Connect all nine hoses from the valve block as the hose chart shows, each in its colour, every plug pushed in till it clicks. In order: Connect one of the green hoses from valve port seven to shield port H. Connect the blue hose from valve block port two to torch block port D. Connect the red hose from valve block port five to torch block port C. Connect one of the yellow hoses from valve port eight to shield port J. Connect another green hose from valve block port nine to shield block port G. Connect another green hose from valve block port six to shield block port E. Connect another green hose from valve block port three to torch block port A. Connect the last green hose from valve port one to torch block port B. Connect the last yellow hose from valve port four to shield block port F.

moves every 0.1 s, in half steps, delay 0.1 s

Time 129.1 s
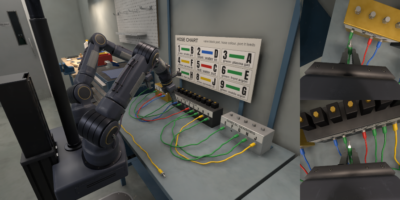C525 R534625514532594513539499408012e497539438 L497624576523595522563502423012e423530530

R476534561502482499500 L530538488498528494500
R481530551 L529532480499516496500
R484526541 L527526478
R489520531 L521520482
R491514524 L515516487
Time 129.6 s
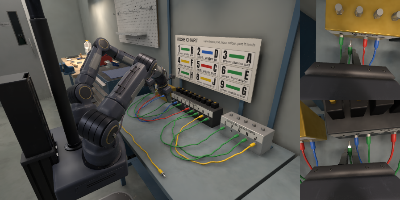C525 R529634529531594517549500413012e494551448 L504633573529594517550500413012e427536534

R494508513500498500500 L508508493
L503500495
hold
hold
hold
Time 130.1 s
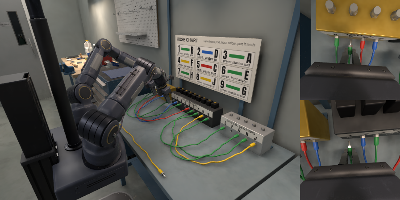C525 R528635532530594517550500413012e494553449 L506635572529594517550500414012e428536534

hold
hold
R498496494 L499496496
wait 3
R506498500 L501494502
R511496503 L502490506500502500500
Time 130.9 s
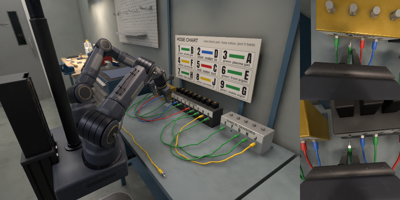C525 R528635532530594517550500413012e494553449 L506635572529594517550500414012e428536534

R514498504501502502500 L504492507
R512498504 L508496506
R512498504500500500500 L510498505
R512498504 L512496504
R507498502
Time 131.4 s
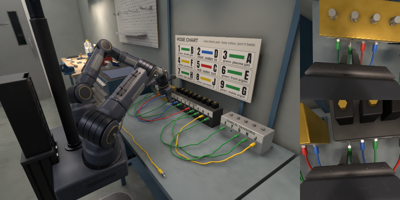C525 R532635533530594517549500413012e495557451 L508634574529594516549500413012e429538535

R504498501
hold
hold
R513496506 L508498506
R521496512 L516498509
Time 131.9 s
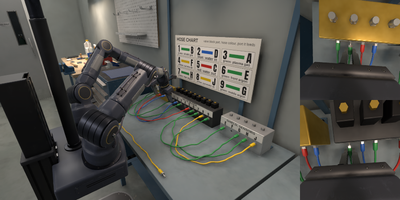C525 R533635534530594516549500413012e495559451 L508634574529594516549500413012e430539535

R525496513 L521498512
R528496514 L521498512
R525498511 L521498512
R523498511 L516498511
R520498508 L509498508
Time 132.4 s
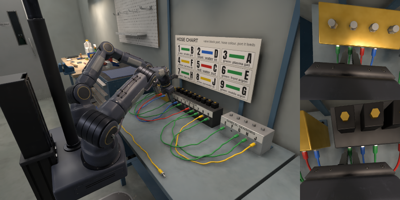C525 R534635535528595515549499413012e494564453 L510634576528595515549500413012e432541536

R514498504 L504496505
R509498501 L501496502
R504498499 L496496499
hold
hold
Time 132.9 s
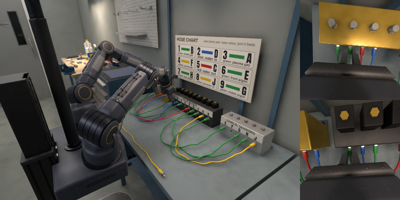C525 R534635535529594516549500413012e495561452 L510634576529594516549500413012e432540536

R506496498501500497515 L497496499502498499515
R506496498501500497510 L497496499502498499510
hold
hold
hold
